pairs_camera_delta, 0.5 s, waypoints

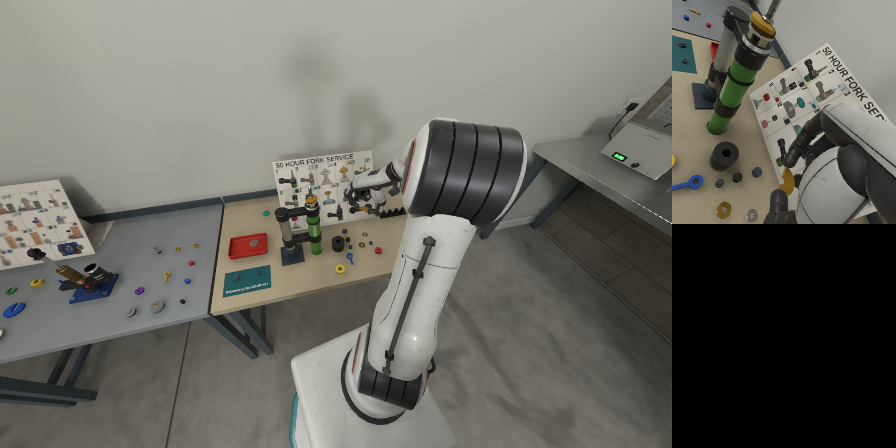R 103 -50 844, 0 68 73, -85 -39 36, 20, tips 24 37 155, 24 93 157, 9 64 90, -15 60 80, -31 59 73. Base. Head -23 48. Camera 1521, 0 -67 -74

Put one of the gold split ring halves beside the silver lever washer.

position x=+55 y=+52 z=+79 rotation rx=+0.7 ry=+14.2 rz=+14.9 grip=-15 thumb thumb_x=+0 thumb_y=+8 thumb_z=-3 index index_x=+1 index_y=-6 index_z=-2 middle middle_x=+0 middle_y=+0 middle_z=-1 ring ring_x=+0 ring_y=+0 ring_z=+0 little little_x=+0 little_y=+0 little_z=-1 | base forward=+0 left=+0 turn_left=+0.0
